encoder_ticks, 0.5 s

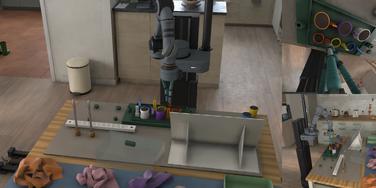R joints 42 -64 19 137 -6 28 -47, 412 -13 113, 0 1 -100, 87 -49 0, 6. Torso joints 830. Base. Camera 2207 186 1141, -86 -17 -48, -19 98 -2
2530,1326,2264,3607,1978,2362,1513,6,830,0,0,2048

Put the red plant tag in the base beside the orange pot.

2531,1325,2286,3611,1980,2335,1524,6,830,0,0,2048
